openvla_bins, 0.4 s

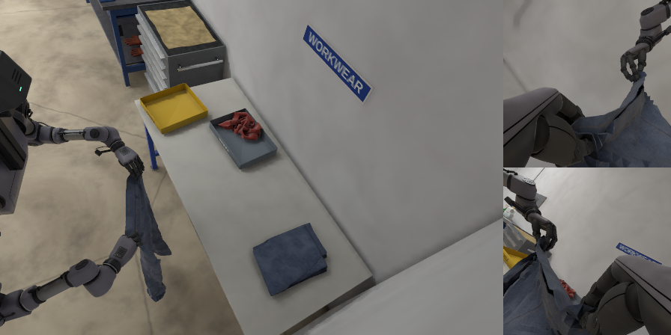R -479 294 1263, 10 0 100, 39 -92 -4, 0, tips 11 43 123, 21 50 126, 5 57 124, -11 49 122, -29 50 109. L -535 39 1428, 31 84 45, -65 -16 74, 0, tips 12 -50 122, 22 -63 125, 5 -64 126, -12 -57 121, -30 -58 109. Base. Camera 2415, 16 -56 -81

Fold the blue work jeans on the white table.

128 128 128 128 128 128 0 128 128 128 128 128 128 128 128 128 128 128 128 128 128 128 128 128 127 128 128 128 0 128 128 128 128 128 128 128 128 128 128 128 128 128 128 128 147 46 168
